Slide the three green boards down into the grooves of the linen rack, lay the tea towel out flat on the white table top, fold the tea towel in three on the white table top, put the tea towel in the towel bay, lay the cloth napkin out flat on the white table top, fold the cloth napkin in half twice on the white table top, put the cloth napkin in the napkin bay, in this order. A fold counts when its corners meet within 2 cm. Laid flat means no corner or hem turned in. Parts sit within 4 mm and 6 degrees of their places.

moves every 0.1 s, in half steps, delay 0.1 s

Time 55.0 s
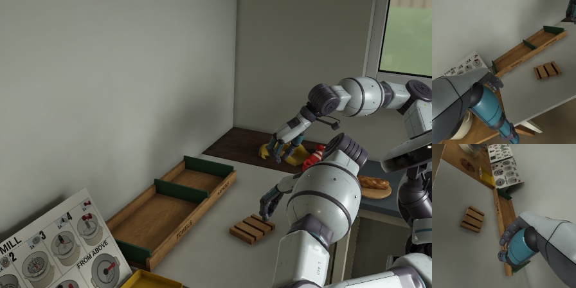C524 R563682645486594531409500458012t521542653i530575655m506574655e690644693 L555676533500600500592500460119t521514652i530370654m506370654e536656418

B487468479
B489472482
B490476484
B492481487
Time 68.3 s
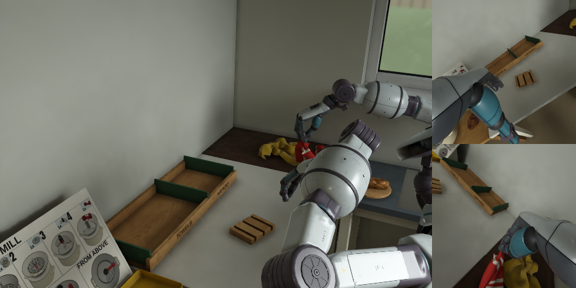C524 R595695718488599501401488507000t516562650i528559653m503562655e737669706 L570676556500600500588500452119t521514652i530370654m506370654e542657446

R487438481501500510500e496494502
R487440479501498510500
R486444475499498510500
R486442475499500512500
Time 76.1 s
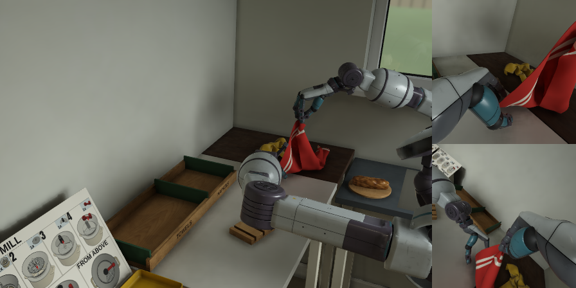C524 R589672709474597502404474507000t516562650i528559653m503562655e736664706 L567730703559571539555500416046t522476653i530410655m506409654e535675547

Lt500496500i500506500m500505500
Lt500496500i500506500m500505500
Lt500496500i500506500m500505500
Lt500495500i500506500m500505500
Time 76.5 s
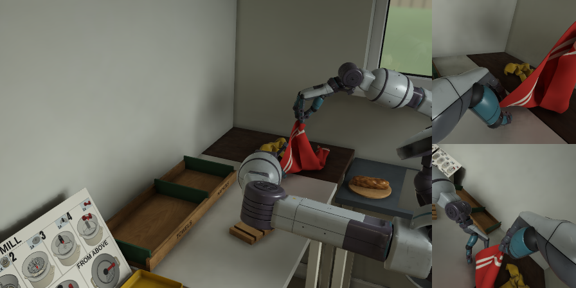C524 R589672709474597502404474507000t516562650i528559653m503562655e736664706 L567730703559571539555500416035t522471653i530418655m506415654e535675547

Lt500495500i500507500m500505500
Lt500495500i500507500m500505500
Lt499495500i500507500m500505500
Lt499495500i500507500m500505500
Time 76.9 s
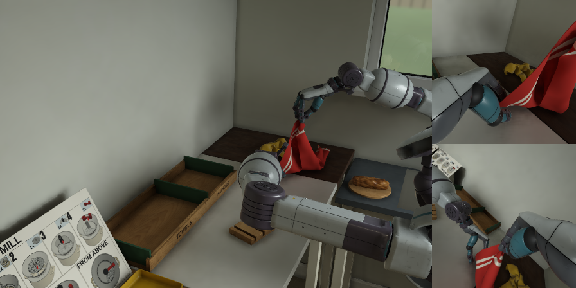C524 R589672709474597502404474507000t516562650i528559653m503562655e736664706 L567730703559571539555500416021t522466653i529426655m506421654e535675547

Lt500495500i500507500m500505500
Lt500495500i500506499m500505500
Lt500494500m500505500
Lt500494500i500503500m500505500
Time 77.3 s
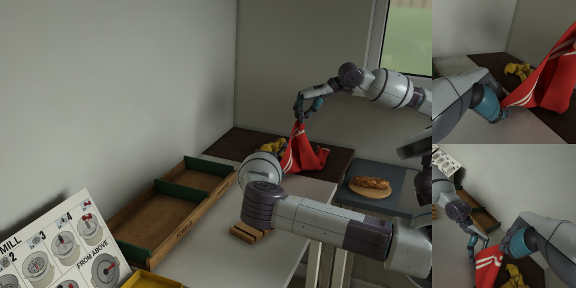C524 R589672709474597502404474507000t516562650i528559653m503562655e736664706 L567730703559571539555500416008t521459653i529435655m506428655e535675547

Lt500494500i500504500m500505500
Lt500494500m500505500
Lt500494500m500505500
Lt500494499i500504499m500506500
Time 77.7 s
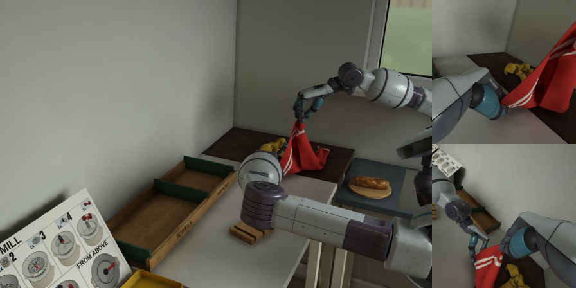C524 R589672709474597502404474507000t516562650i528559653m503562655e736664706 L567730703559571539555500416000t521455655i530436655m506434655e535675547

Lm500502499
Lt501484495i500511496m500504497
Lt503474491i499517494m500507496
Lt504467487i498521491m501510495
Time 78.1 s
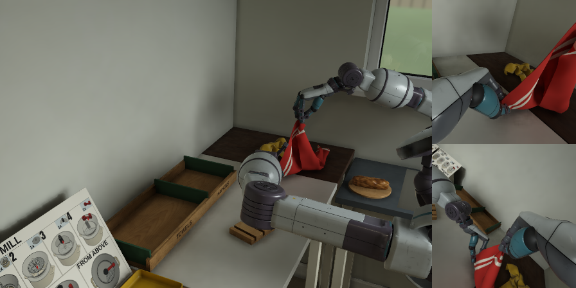C524 R589672709474597502404474507000t516562650i528559653m503562655e736664706 L567730703559571539555500416000t521454654i530438655m506436654e535675547

hold
hold
Li497518492
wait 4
R504496496502496500500 L498494500500502502500
